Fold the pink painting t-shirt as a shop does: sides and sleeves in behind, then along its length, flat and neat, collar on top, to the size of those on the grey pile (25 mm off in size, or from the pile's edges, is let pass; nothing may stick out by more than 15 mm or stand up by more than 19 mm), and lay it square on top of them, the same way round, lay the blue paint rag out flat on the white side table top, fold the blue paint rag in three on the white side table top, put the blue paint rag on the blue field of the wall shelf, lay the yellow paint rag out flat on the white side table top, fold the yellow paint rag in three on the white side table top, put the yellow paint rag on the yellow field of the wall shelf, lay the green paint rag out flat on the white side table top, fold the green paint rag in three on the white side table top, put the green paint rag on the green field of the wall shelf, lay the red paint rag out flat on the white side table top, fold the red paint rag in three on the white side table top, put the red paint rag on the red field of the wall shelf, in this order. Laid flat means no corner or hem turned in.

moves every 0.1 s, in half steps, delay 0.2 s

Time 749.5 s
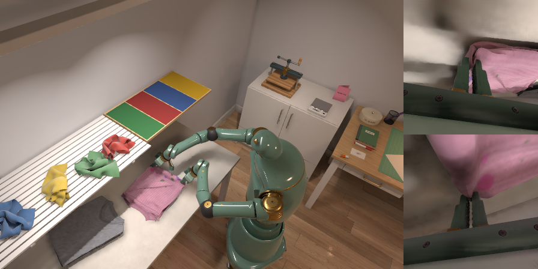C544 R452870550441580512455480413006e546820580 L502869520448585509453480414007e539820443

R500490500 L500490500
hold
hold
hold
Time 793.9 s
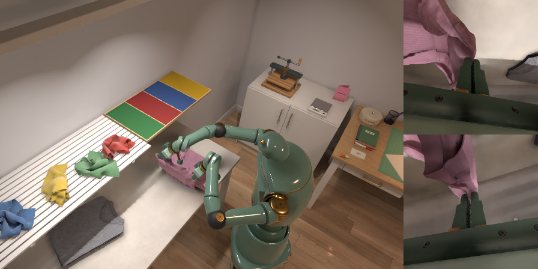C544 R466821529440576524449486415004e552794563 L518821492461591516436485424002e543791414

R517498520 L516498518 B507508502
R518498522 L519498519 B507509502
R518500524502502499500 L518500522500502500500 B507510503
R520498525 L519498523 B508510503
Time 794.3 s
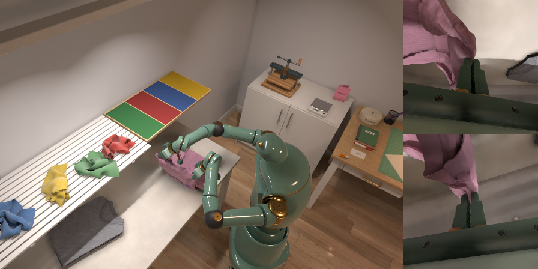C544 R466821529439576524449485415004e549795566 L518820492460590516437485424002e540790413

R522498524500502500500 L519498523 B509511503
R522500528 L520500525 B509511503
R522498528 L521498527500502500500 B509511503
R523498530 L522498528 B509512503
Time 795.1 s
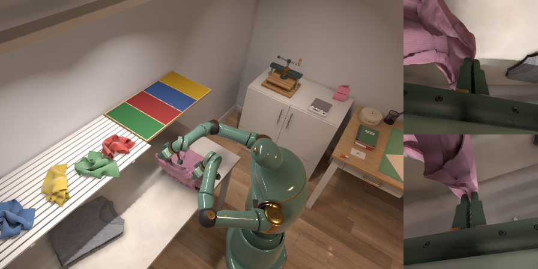C544 R465821529439576524449486415004e544796570 L518820492460590515437485424002e532785413

R526498531 L524498527 B510513503
R526500534502502499500 L523498530500502500500 B510513504
R526498534 L525498532 B511513504
R526498534500502500500 L525498529 B511514503
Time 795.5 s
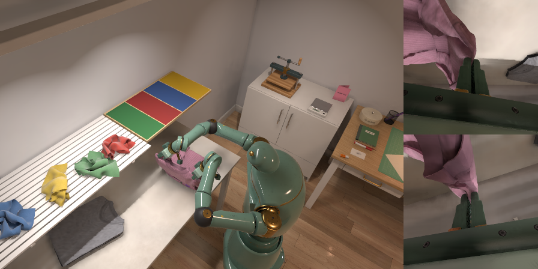C544 R466821529440576523449485415004e542796571 L518821492461591516437486424002e529784413

R526500534 L525500529500502500500 B511514503
R527498532 L526498531 B511514504
R526498531502502499500 L525498532 B510513504
R526500534 L525498532 B510513503
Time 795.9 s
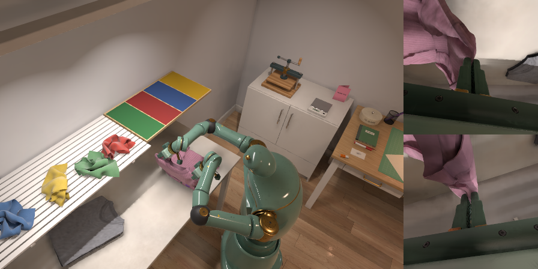C544 R465821528439576524449486415004e540796572 L517821492461591515436485424002e524781413

R526500534 L525498529500502500500 B511513503
R525498532500502500500 L525498529 B511513503
R522498528 L521500527e504502528 B510512503
R526498531 L524498527503502501500 B510512503
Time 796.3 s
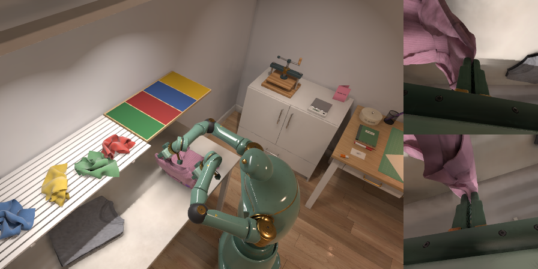C544 R465821529439576524449486415004e539796573 L518820492460591515436485424002e522779414

R525498529 L524498527 B509512503
R522500528 L521500527 B509512503
R521498527500502500500 L520500525500500500500 B509511503
R520498525 L519498523500502500500 B508511503
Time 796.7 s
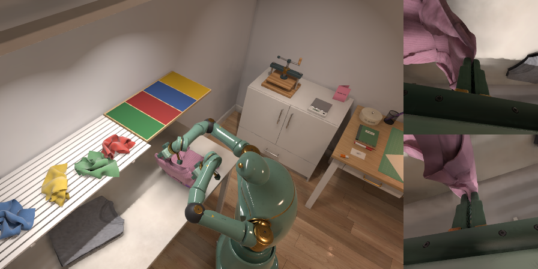C544 R465821529439576524449486415004e539797573 L517820492460590516436486424002e519779414

R520498525 L519498523 B508510503
R521498522 L520498521 B508510503
R517500523501502497500 L517500520 B507509502
R515500521 L516498518 B507508502
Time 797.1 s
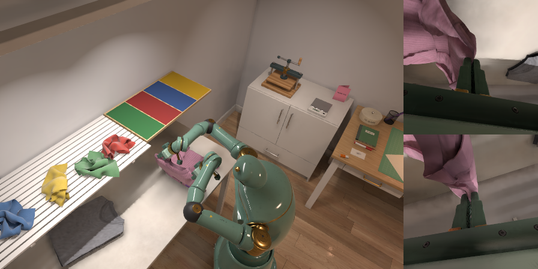C544 R465821528439576524449486415004e539797573 L517820492460590516436485424002e517777414

R516498518 L516498518500502500500 B506508502
R516498518 L513498518 B506508502
R515498517 L513498513 B506507502
R512500516500502500500 L510498513 B505506502
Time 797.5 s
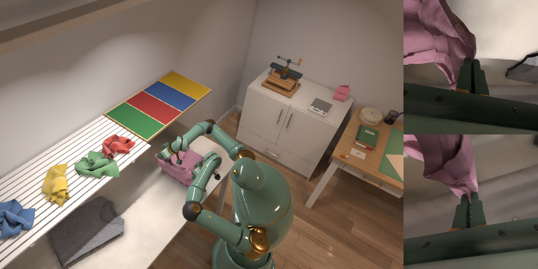C544 R465821528440576524449486415004e539797572 L517821492461591516436485424002e516777414

R510500513 L510500513 B504505501
R509498511 L511500510 B503504501
R508498509 L510498508 B503504501
R507498507 L507498507 B503503501
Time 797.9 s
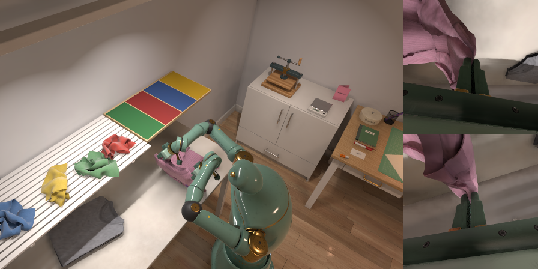C544 R465821528440576524448486415004e540797571 L517821491460591516437485424002e515776414

R506498506 L505500504 B502502501
L505500504 B501502500
hold
R502498499501500502500
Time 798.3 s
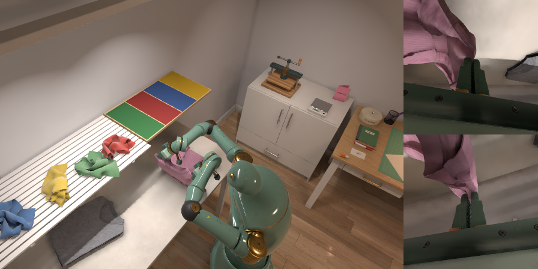C544 R465821528440576524449486415004e540797571 L517821491460591515437485424002e515776414

L500498500
hold
hold
hold
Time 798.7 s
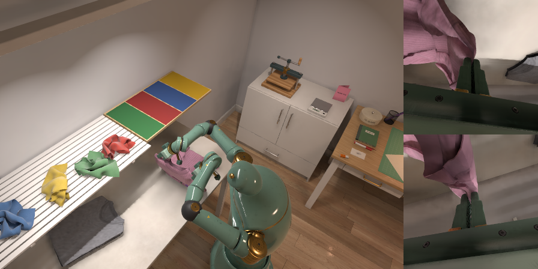C544 R465821528440576524449486415004e540798571 L517820491460591516437485424002e515776414

hold
hold
hold
hold
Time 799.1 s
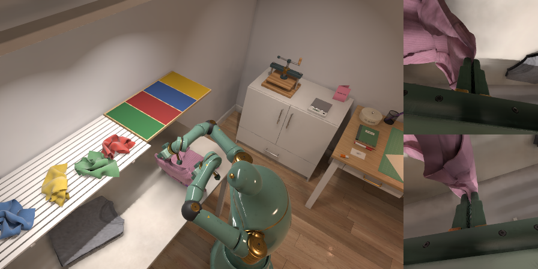C544 R465821528440576524449486415004e540798571 L517820491460591516437485424002e515776414

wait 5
R499508494502502499500 L496508493502498499500
R492520486506502499500 L490520487506498499500
R482532476511504498500 L482534476510496496500
R478542469512506497500 L477542467511494495500
R476546465514508496500 L475546464513494494500
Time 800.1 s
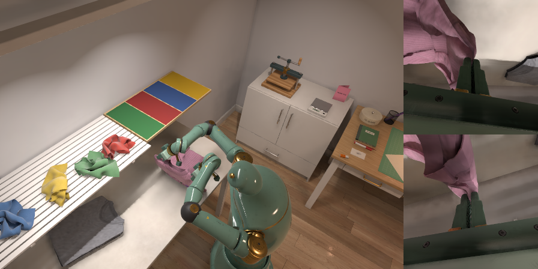C544 R464824526441576527447489416004e536798568 L516823490461590518437488423002e512780410

R476546465513508494500 L475544464513494494500
R474542462511506495500 L473542460510494494500
R475538459507504496500 L472542459506496494500
R473536456504504495500 L469538458504496495500
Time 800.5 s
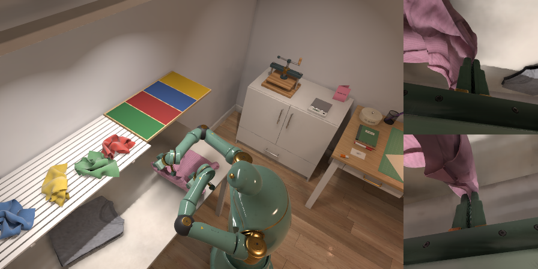C544 R458834519445575537442499418004e525801558 L510833482464590524441498420002e507791398

R470534455503504493500 L466534457503496493500
R467532455503504493500 L465534456503496493500
R466530457503504493500 L466534457503496493500
R465530458503504493500 L467532455503496493500
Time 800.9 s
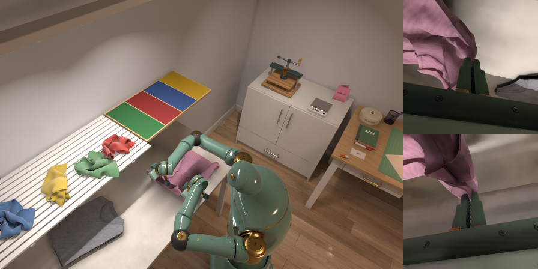C544 R452841511450576541440504420004e519803549 L503841474467591526443503418002e505798389

R464530457501504494500 L468530452502496492500e506544445
R465534456501504494500 L467532455503496493500
R469536458501504494500 L468538461503494493500
R472542463501504494500 L472542463503494493500
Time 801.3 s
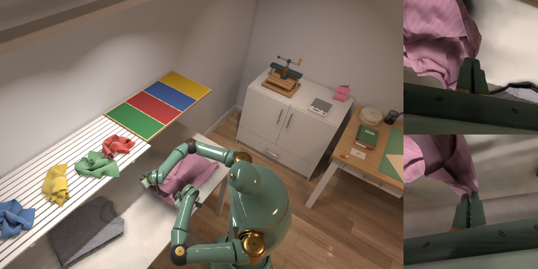C544 R444848501456578545437509423004e511806535 L496848464471592527445508417002e506807377

R474544466500504493500 L473542465503496493500
R475546468500504493500 L473544468503496493500
R475548468499504494500 L474548469500496493500
R475550468499504494500 L475550471500496493500
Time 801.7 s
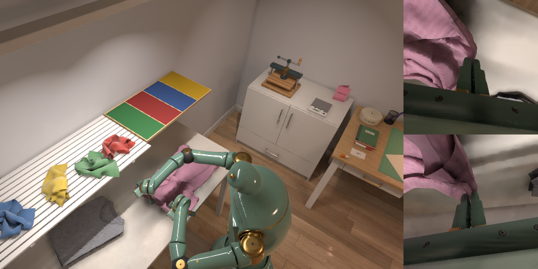C544 R437859492463580547435514425004e507812517 L488859454476593528449513415002e509818366

R474548469501506494500 L477546474503494493500
R480536475501504497500 L483534477
R487522482499502498500 L489524483501498497500
R493510493 L495512492
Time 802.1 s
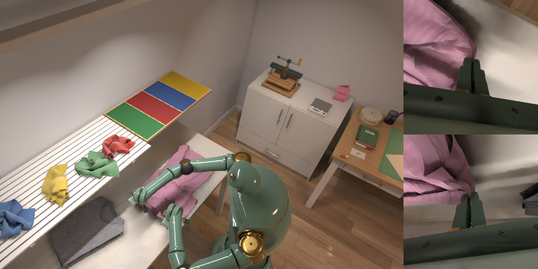C544 R432869486469582549433517428004e507815502 L483868449480594528453516413002e511823363

R498502497500500500500
R500500500 L500498500
hold
hold
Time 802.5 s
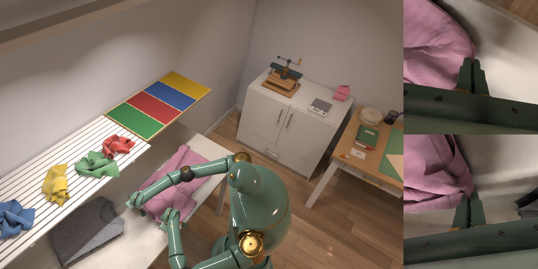C544 R430872484470582549432518429004e508816494 L481872447481594529453517413002e512825362

hold
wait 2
B503504500
B507510500
B510515500
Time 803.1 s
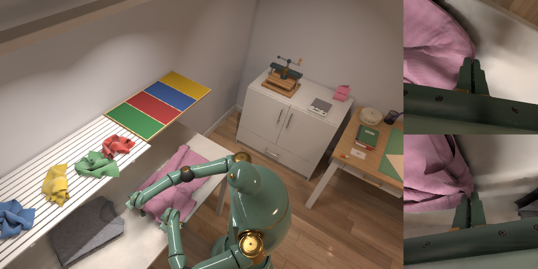C544 R430872484470582549432517429004e508816494 L481872447480594528453517413002e512825362

B511516500
B510514500
B506508500
hold
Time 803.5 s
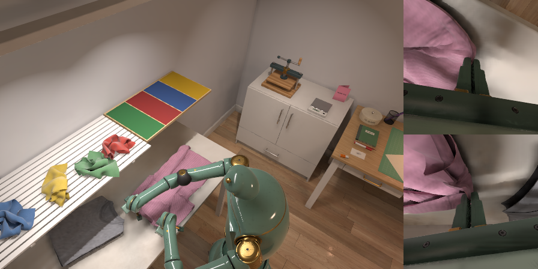C544 R425873477470582549432518429004e504816488 L477872440481594529453517413002e508825356

hold
hold
hold
R496512498 L502514496
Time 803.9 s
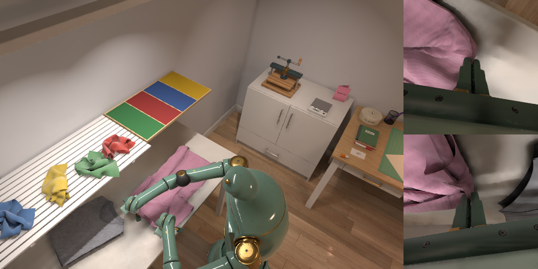C544 R424872476470582549432517429004e503816486 L476872439480594528453517413002e507825354

R491522496500500500518 L502524492500500500520
R491514494 L498518489
R495502492501500502523 L497504492500500500518
R497492492 L496494493
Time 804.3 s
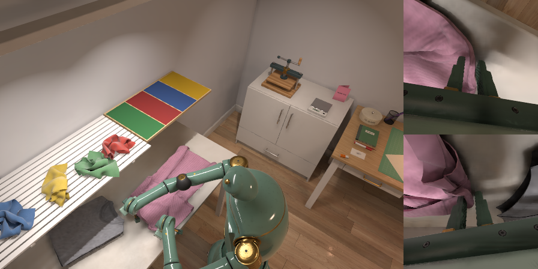C544 R423876476471582549432518429022e504817481 L476875438481594528453517413022e508826353

R497484492501500502511 L495486492500500500511
R497460492500500500500e497482502 L495460492
R498438497 L496434498
R505444511498498501500 L501438509498502504500
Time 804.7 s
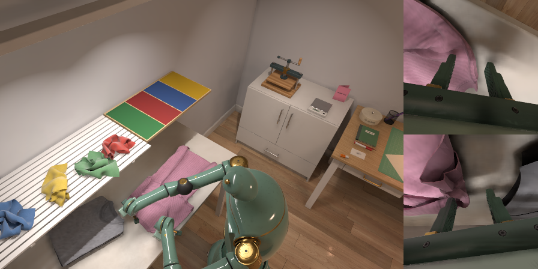C544 R422872473470582549432518429049e505815474 L475871436481594529453517413049e508824352

R513466525496496505500 L507458519496504505500
R519478535497494507500 L509470522496504505500
R523476537497494507500 L510466524496504505500
R529464546495492508500 L515456531495506508500
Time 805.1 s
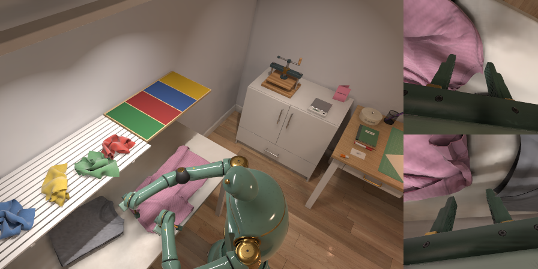C544 R424863478466582546434514427049e501815495 L475861439478594527451514414049e505818354

R533456557494492509500 L517448539495508510500
R535456563495492510500 L519444542492510510500
R534458562495490510500 L519442542492510510500
R534458559494490509500 L519442542492508510500
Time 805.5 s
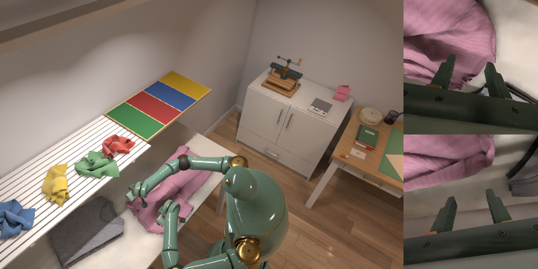C544 R430854489457580541438506422049e504814519 L479850447474593524446506416049e501809362

R531462549495492508500e530482575 L516448537494506509500
R520478528 L509470522
R507494507 L503492505
hold
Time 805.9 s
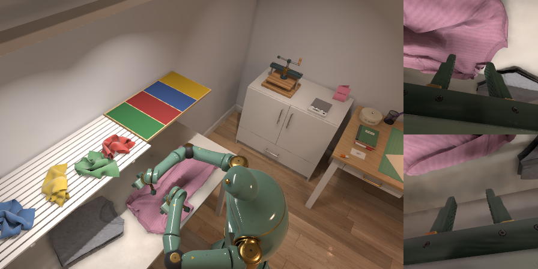C544 R436846499449579535442500418049e510812535 L482840455469593521442499419049e500800371

hold
hold
hold
B500499495
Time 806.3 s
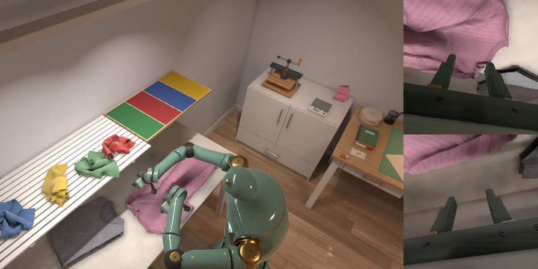C544 R436846499450579536442500418049e510812534 L482841454469593521442500419049e500800371

B501495485
B502491473
B502487460
B502483449
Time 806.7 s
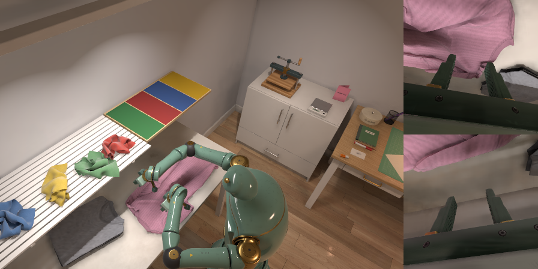C544 R438846505451579538440501420049e512812537 L482840459470593523439500421049e498800374

B502480439
B502478432
B502477428
B503476425
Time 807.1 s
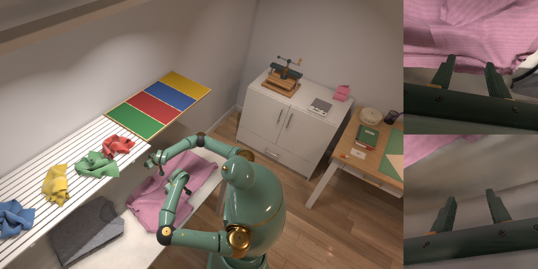C544 R451846540458579545427500431049e527812557 L487841487474593527427500432049e489800398

B503476426
B502477430
B502479436
B502482444
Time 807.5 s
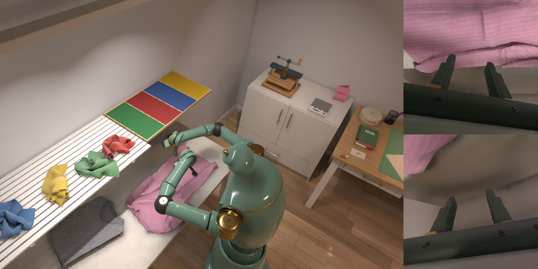C544 R480847587470579554413500451049e562812587 L502841527482593532412500452049e482800443

B502485453
B502489466
B501493480
B501497491
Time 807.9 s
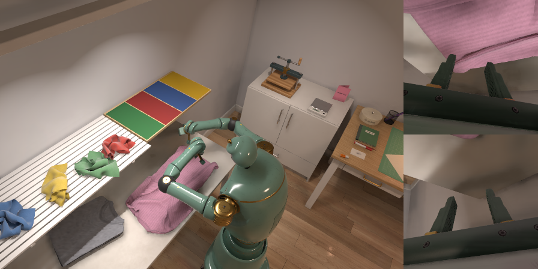C544 R502846610478579557407500464049e583812598 L515841547486593535406499465049e484800467

hold
hold
hold
hold
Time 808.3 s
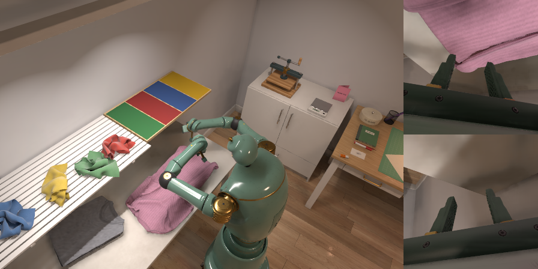C544 R505846612479579558406500466049e586812599 L517841549487593535406500466049e484800470

R502500496499496498500 L488502491
R504502491496492498503 L471504483499498503500
R505504485496486498500 L453508473498494504500
R508506483495482496497 L438512465498494504503
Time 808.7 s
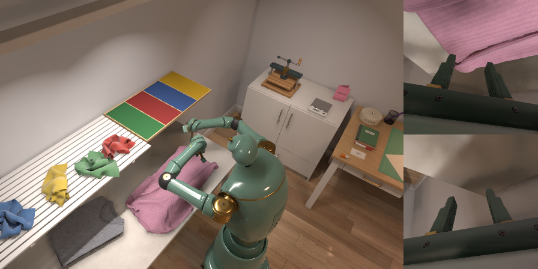C544 R505847611478580556407501463051e586812599 L514841548486593535406499466049e483800468

R507508481492480495500 L431516461497494507500
R505508478492480495500 L431516461497492507495
R506508480494480494500 L431514461497492507500
R509506480494480494500 L431514461498494504496
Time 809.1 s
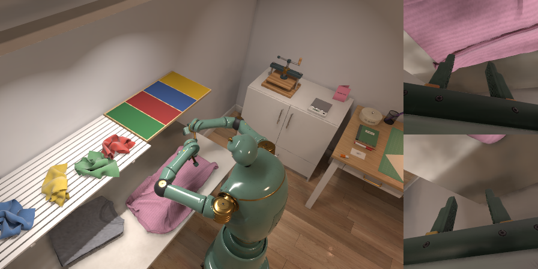C544 R506848607474583550413501452048e589813600 L501844541482593533408495462052e479802460

R509506480492480495500 L431514461498494504500
R509506480492480495503 L433512461497494507500
R510506482492482495500 L431512461497492507500
R509508480494480494496 L431514461497492507500
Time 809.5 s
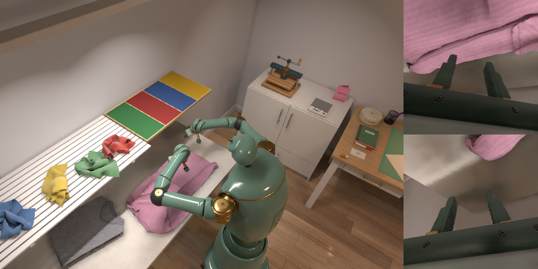C544 R507850603470586542421502439048e592814602 L486847532477593530410492457046e476805449

R507508481494480494500 L431514461497494507503
R506508482492480495493 L432512460497494507500
R507508481492480495500 L431512461499494506495
R509508480493482497500 L433514461498494504500
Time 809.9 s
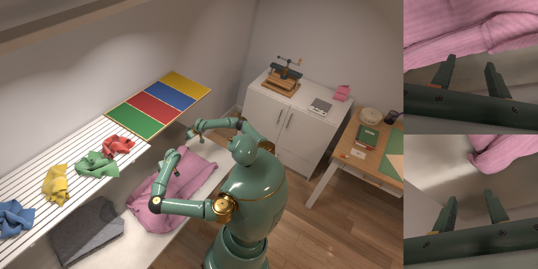C544 R509852598468589531433502426044e595815603 L469851523471592526413486453049e474808437

R508506483495486496500 L447510467498494504500
R507504489496490498500 L465506477498496504500
L484502489499498503500
R502498499500498500500
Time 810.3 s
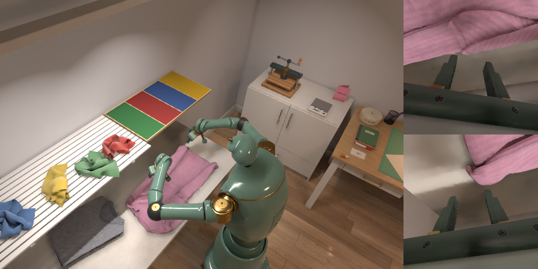C544 R510854595467591524442500419044e597816603 L457853516468592524415483450044e474809430

hold
hold
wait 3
L501498502
hold
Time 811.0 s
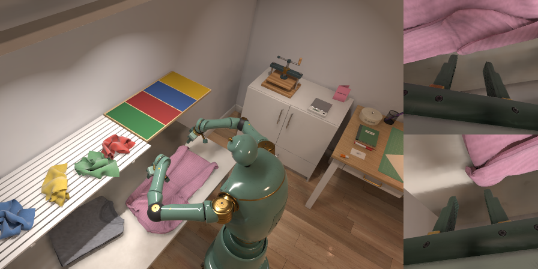C544 R511854595467591524442500418044e597816603 L456853515467591524415482450044e474810430

hold
hold
R502504499497506499500 L500502500499504498500
R500510500493512500500 L498508504495508496500
R498518501488518500500 L495518508491514494500
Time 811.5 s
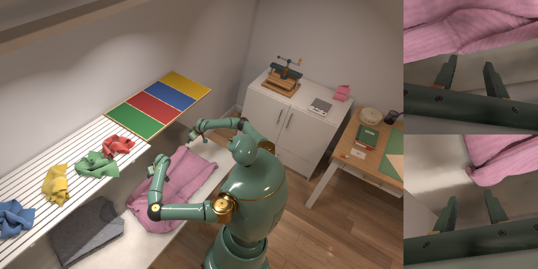C544 R511854595467591524442500418044e597816603 L456853516467591524415482450044e474810430

R499522503486522500500 L495524510490518492503
R498524501483524499500 L495526510489520490500
R497526499481526500504 L496524509489522490496
R497526499483528499500 L495524510490522492500
